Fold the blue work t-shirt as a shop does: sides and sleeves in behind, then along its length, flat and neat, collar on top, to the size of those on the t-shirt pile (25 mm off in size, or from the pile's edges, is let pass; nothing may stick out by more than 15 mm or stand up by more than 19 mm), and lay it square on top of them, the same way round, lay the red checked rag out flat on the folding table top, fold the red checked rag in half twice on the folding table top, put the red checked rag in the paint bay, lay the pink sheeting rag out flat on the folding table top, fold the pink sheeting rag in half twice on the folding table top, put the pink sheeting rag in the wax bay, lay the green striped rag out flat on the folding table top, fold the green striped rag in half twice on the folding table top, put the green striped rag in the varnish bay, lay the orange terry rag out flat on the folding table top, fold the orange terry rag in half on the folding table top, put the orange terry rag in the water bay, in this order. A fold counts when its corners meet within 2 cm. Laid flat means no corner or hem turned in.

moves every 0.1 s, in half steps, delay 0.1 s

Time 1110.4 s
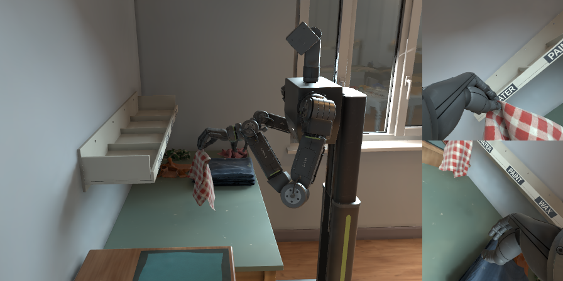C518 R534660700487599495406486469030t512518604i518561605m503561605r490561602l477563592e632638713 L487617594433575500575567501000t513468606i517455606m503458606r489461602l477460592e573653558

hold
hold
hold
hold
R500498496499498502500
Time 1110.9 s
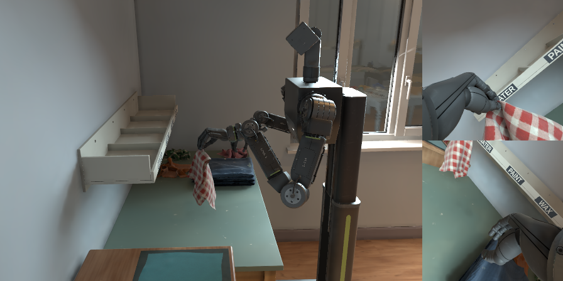C518 R534660700487599495406486469030t512518604i518561605m503561605r490561602l477563592e632638713 L487617594433575500575567501000t513468606i517455606m503458606r489461602l477460592e573653558

R491492481497490507500
R480484458490478517500
R469470430484464530500
R459452408475454544500e476506513
R452432389468448558500e469506519
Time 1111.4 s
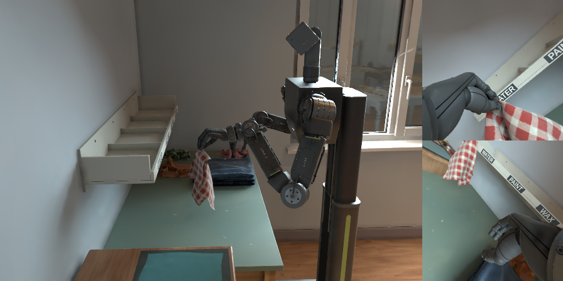C518 R529656690475596485415471455030t512518604i518561605m503561605r490561602l477563592e630639714 L487617594433575500575567501000t513468606i517455606m503458606r489461602l477460592e573653558

R449412381462450568500e463506522
R448396385456458576500e458508524
R446384402449472580500e453508525
R443386427447492575500e449508525
R438400458447512561500e446506526
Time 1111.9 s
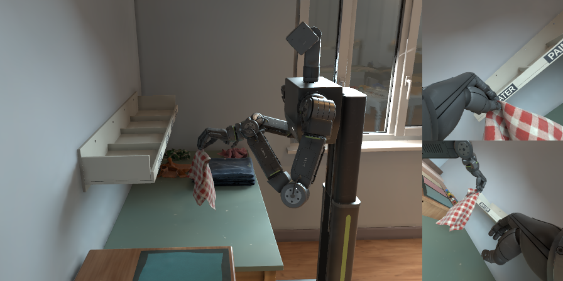C518 R518637669445568452453427451030t512518604i518561605m503561605r490561602l477563592e621640719 L487617594433575500575567501000t513468606i517455606m503458606r489461602l477460592e573653558

R431430483454530542500e445504523
R423472504465542519500e446502521
R423522515479548493500e447502519
R432568517495546469500e450498521
R448606513511540452500e454496523
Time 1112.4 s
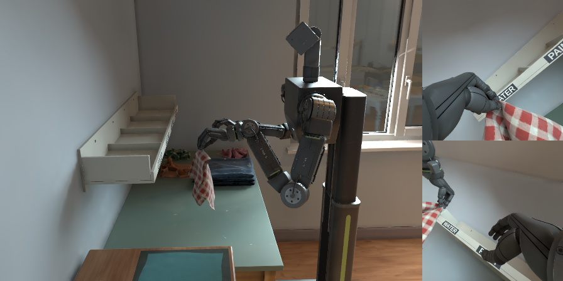C518 R501629667422543455460410484030t512518604i518561605m503561605r490561602l477563592e609641724 L487617594433575500575567501000t513468606i517455606m503458606r489461602l477460592e573653558

R471630506523530440500e457492522
R495640497532516436500e461490522
R514636493536504437500e467488520
R527618490535496444500e471488520
R533594491528492454500e475488515
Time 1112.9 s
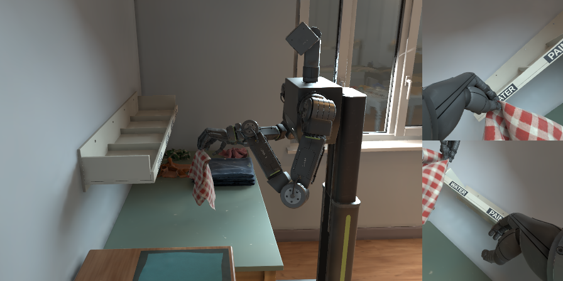C518 R498654668440576475428435477030t512518604i518561605m503561605r490561602l477563592e602639727 L487617594433575500575567501000t513468606i517455606m503458606r489461602l477460592e573653558

R530566492521492465500e482492511
R520538494512494479500
hold
R505506498
hold
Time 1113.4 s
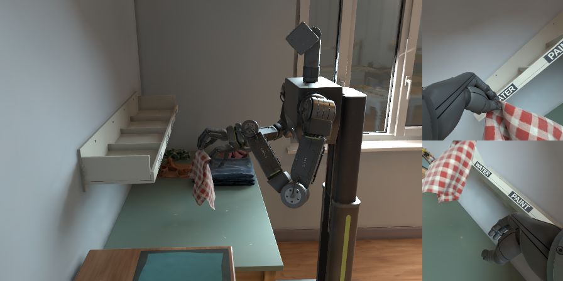C518 R503666667456588483418453467030t512518604i518561605m503561605r490561602l477563592e600638729 L487617594433575500575567501000t513468606i517455606m503458606r489461602l477460592e573653558

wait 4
R503496499
hold
R504498497
hold
hold
hold
L500500500500504500500
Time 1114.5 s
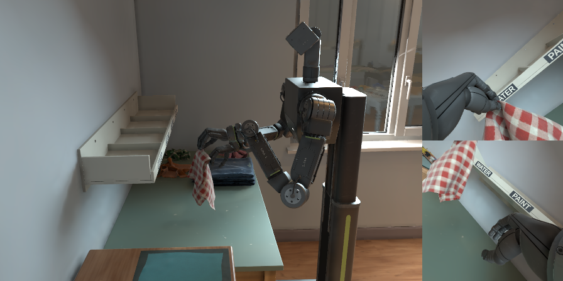C518 R503666667457588483418453467030t512518604i518561605m503561605r490561602l477563592e600638729 L487617594433575500575567501000t513468606i517455606m503458606r489461602l477460592e573653558

L499500502500508500500
L496502503500514500500
L495506502501518498500
L491508505501524498500
L490508507501528498500
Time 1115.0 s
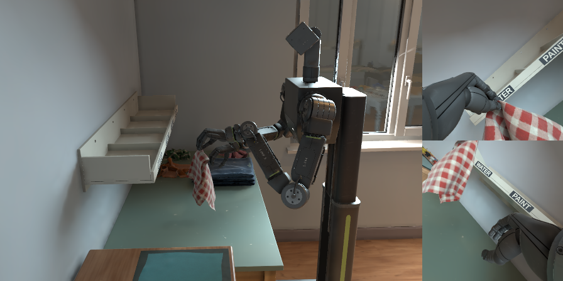C518 R503666667457588482418453467030t512518604i518561605m503561605r490561602l477563592e600638729 L486618596435575507575566492000t513468606i517455606m503458606r489461602l477460592e573652553

L489510508499532497500
L488510507499534497500
L487510509499534497500
L487512509499534497500
L486512511501534498500
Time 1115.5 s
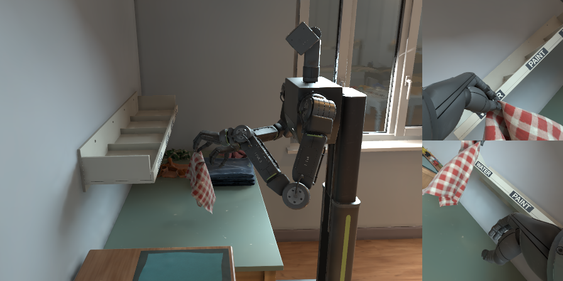C518 R503666667457588483418453467030t512518604i518561605m503561605r490561602l477563592e600638729 L483621599440577521572564474000t513468606i517455606m503458606r489461602l477460592e571647542

L486512511499534497500
L485510513499534497500
L485510513499534497500
L485512513499534497500
L485514513499534497500
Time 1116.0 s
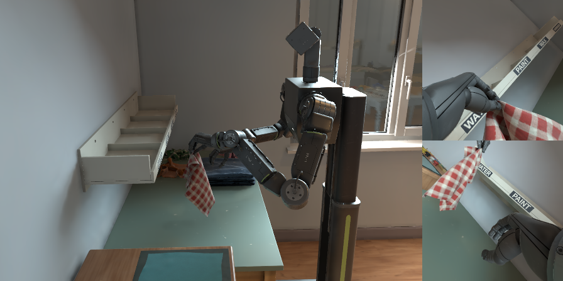C518 R503666667457588483418453467030t512518604i518561605m503561605r490561602l477563592e600638729 L479624602447578533566563458000t513468606i517455606m503458606r489461602l477460592e567640532

L484514515497534496500
L482514514497534496500
R502498501 L482512516497534496500
L480512515497534496500
L479512517497534496500
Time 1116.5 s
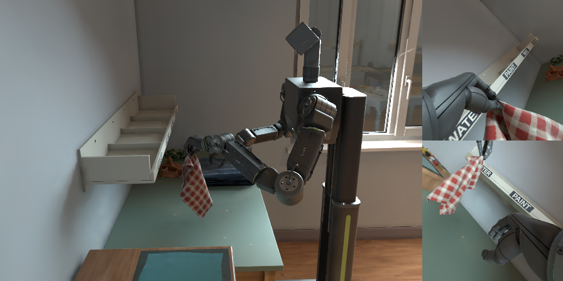C518 R503666667457588483418453467030t512518604i518561605m503561605r490561602l477563592e600638729 L475627606460580544554560441000t513468606i517455606m503458606r489461602l477460592e559630526

L479512517496532498500
L479510517496532498500
L479510517496532498500
L481510518496534498500
L480512519496534498500
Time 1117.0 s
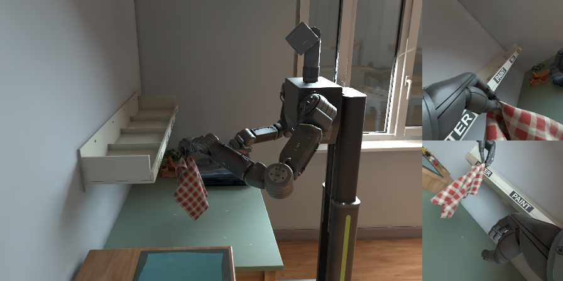C518 R503666667457588483418453467030t512518604i518561605m503561605r490561602l477563592e600638729 L471630609472582550540557428000t513468606i517455606m503458606r489461602l477460592e551625528

L482512520496534498500
L482512520496534498500
L484514521495534497500
L486518520495532497500
L490522522495532497500
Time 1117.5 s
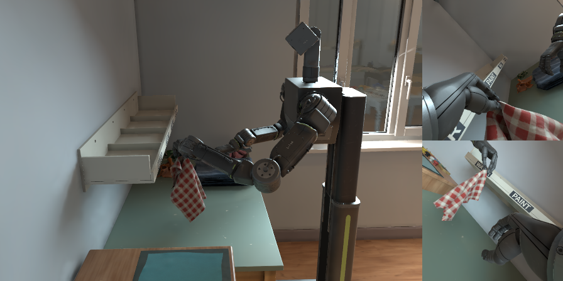C518 R503666667457588483418453467030t512518604i518561605m503561605r490561602l477563592e600638729 L467634614486584552522554419000t512468606i517455606m503458606r489461602l477460592e542624537

L494528522496532500500
L499536522496532500500
L503548521494532499500
L509556519494528499500
L512562517494522499500
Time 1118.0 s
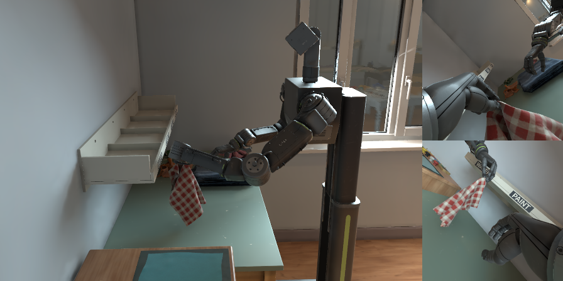C518 R503666667457588483418453467030t512518604i518561605m503561605r490561602l477563592e600638729 L467642618497586551505552414000t512468606i517455606m503458606r489461602l477460592e535623548

L518562513
L523562508497506501500
L531560505
L538558504
L545554503
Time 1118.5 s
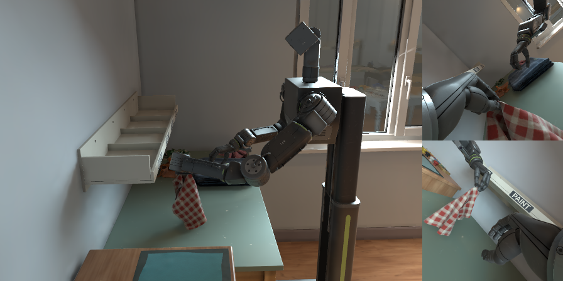C518 R503666667457588483418453467030t512518604i518561605m503561605r490561602l477563592e600638729 L472655621500587550500550413000t512468606i517455606m503458606r489461602l477460592e538627550

L547552502e533528482
L550550501
L550548501
L548548500
L547550500
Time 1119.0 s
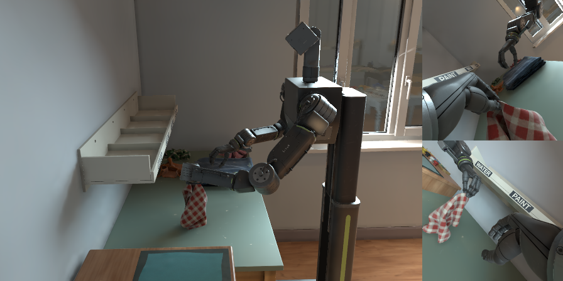C518 R503666667457588483418453467030t512518604i518561605m503561605r490561602l477563592e600638729 L482666621500587550500550413000t512468606i517455606m503458606r489461602l477460592e545634547

L547552500
L548552500500498500500
L551550500
L552550498500496500500
L554548499500494500500
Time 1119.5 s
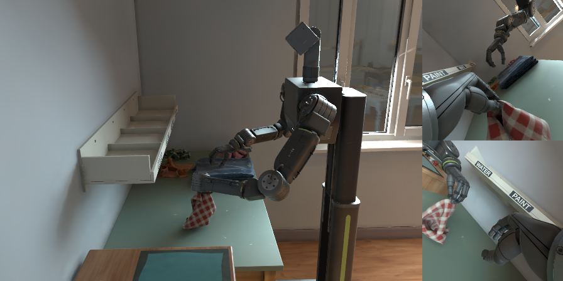C518 R503666667457588483418453467030t512518604i518561605m503561605r490561602l477563592e600638729 L492677621499587550502550413000t512468606i517455606m503458606r489461602l477460592e553639545

L553546500500494500500
L554546503500492500500
L554546503500492500500
L556546504500492500500
L556548502500492500500e546516486
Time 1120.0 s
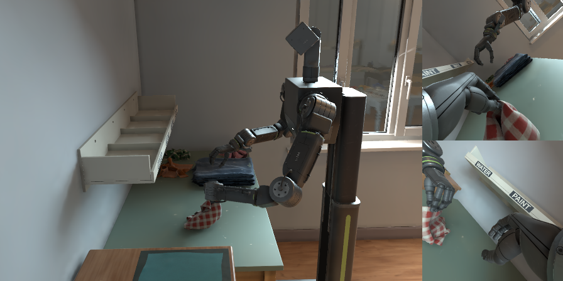C518 R503666667457588483418453467030t512518604i518561605m503561605r490561602l477563592e600638729 L502686622496587550506550413000t512468606i517455606m503458606r489461602l477460592e564644542

L557548500500492500500
L555546499500490500500
L555544501498488499500
L554544503498488499500
L555544501496486498500
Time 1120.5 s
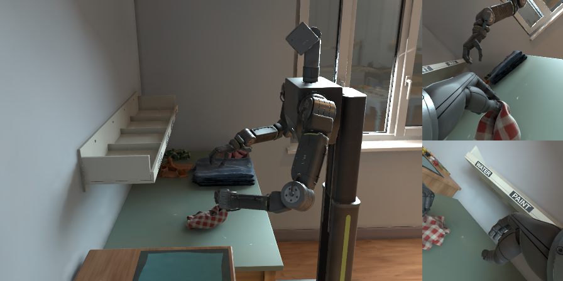C518 R503666667457588483418453467030t512518604i518561605m503561605r490561602l477563592e600638729 L513697622493587548513549414000t512468606i517455606m503458606r489461602l477460592e574647540

L553544500496486500500
L551540500496486500500
L545534499497486501500
L536526499
L525518498498492499500
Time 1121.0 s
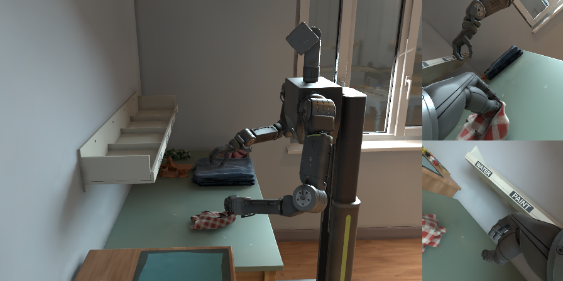C518 R503666667457588483418453467030t512518604i518561605m503561605r490561602l477563592e600638729 L522704622489588546521547414000t512468606i517455606m503458606r489461602l477460592e583649539

L515512500
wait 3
L503498499
hold
Lt501483494i500508497m501504498r500499501l499498500
Lt501496497i501498499m500495499r500492501l498491501
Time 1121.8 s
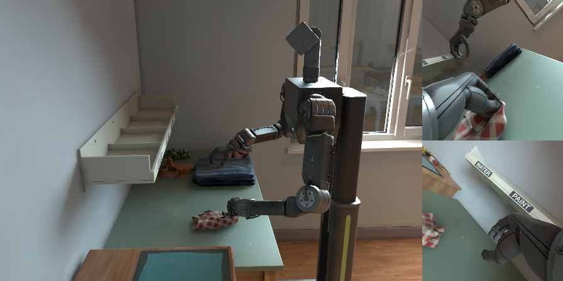C518 R503666667457588483418453467030t512518604i518561605m503561605r490561602l477563592e600638729 L524705622488589545523546414000t512468606i517456606m503458606r489461602l477460592e585649539

Lt500509499i501488500m500488500r500481501l499483501
Lt500515499i500485500m500485500l500482500
Lt500516499i500485499m500488499r501489500
Lt500509499i500492499m500491499r501493499l500492499
Lt500503500i500497500l501495499
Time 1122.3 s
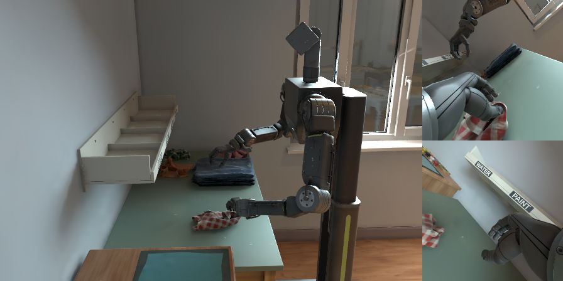C518 R503666667457588483418453467030t512518604i518561605m503561605r490561602l477563592e600638729 L524705622488589545523546414028t513481604i518439605m503442605r490442603l476440592e585649539

hold
Li500501500
hold
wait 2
L504492497
R501500498 L504484495502500501500
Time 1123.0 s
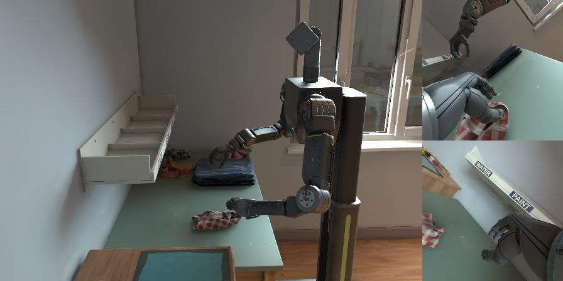C518 R503666667457588483418453467030t512518604i518561605m503561605r490561602l477563592e600638729 L524705622488589545523546414030t513482605i518440605m503439605r490439602l477437592e585649539

R499502497502498501500 L506470492
R498504495 L503458488501496503500
R494508493504500497500 L499448479497488501500
R492510489503502495500 L495444473496480500500
R488512488503502493500 L489446471496472498500
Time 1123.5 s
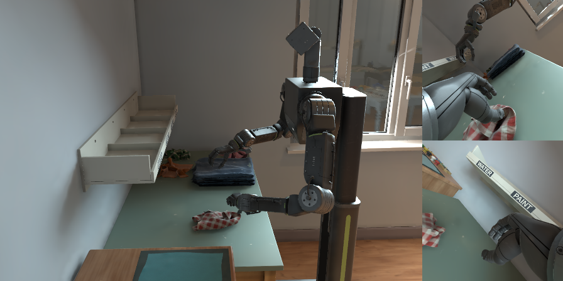C518 R502667666458589484418455466030t512518604i518561605m503561605r490561602l477563592e598639728 L524697619486589543527545415030t513482605i518440605m503439605r490439602l477437592e586646532

R488512488502504490500 L486450474496468498500
R489512490504504491500 L483456475496464498500
R491514491505504489500 L481460474495464497500
R490516489505504489500 L477466469494462495500
R486516487503504488500 L473470463494462495500
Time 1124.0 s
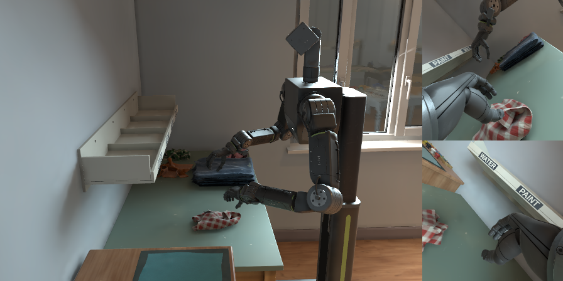C518 R500670664464592487414461467030t512518604i518561605m503561605r490561602l477563592e593642725 L520688613478591536548542423030t513482605i518440605m503439605r490439602l477437592e594645530

R483520483503504488500 L466474460494462495500
R482520483503504488500 L460476457493462492500
R480520482503506488500 L453480454493462492500
R480520482502506490500 L449482452493462492500
R479518484504506491500 L446486450493464492500
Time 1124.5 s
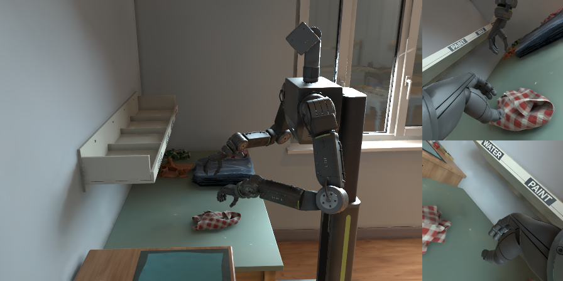C518 R495675660472595491409470470030t512518604i518561605m503561605r490561602l477563592e587645720 L510683603475594524571535438030t513482605i518440605m503439605r490439602l477437592e600649538

R480518482504506491500 L446488450493466492500
R479520484504506491500 L443490451493468492500
R477518483502506490500 L442492453493470492500
R481516484502504492500 L447494458494474495500
R483514485502504492500 L453496463495478496500
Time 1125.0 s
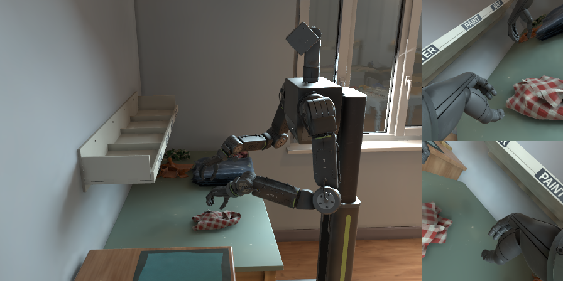C518 R491680657478597494407477473030t512518604i518561605m503561605r490561602l477563592e581648713 L498682592476596514584528454030t513482605i518440605m503439605r490439602l477437592e597652545

R489510490 L464496472495482496500
R492506494502502496500 L476496480
R497504496 L487496490498492499500
hold
hold
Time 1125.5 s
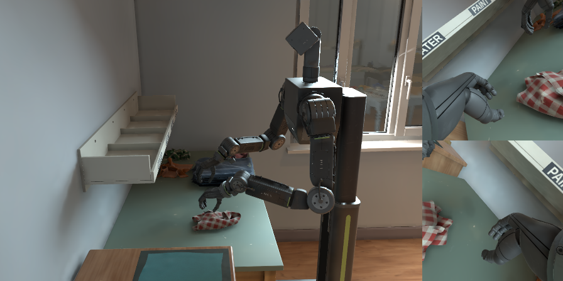C518 R489681656480598495406480474030t512518604i518561605m503561605r490561602l477563592e579649711 L494681589476596511588526459030t513482605i518440605m503439605r490439602l477437592e594653548

hold
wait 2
R503500495501502498500t501502500i500499500m500499500l500499500
R501504487502504496500t501506499i500496499m500498499
R503510479502508492500t500501500i500499500m500499500
R504514469501510489500t500498500
